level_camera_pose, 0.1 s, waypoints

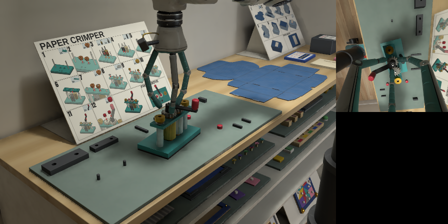R 0 358 860, -1 100 1, -21 -1 98, 37, tips 0 -25 200, 22 13 200, -22 12 199. Base. Camera 485, 0 40 92, 100 1 0
R500590465499600501479499598037t500500500i500500500m500500500 B500500500

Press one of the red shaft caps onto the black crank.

R502577465499600501479499598037i499500500m500501500
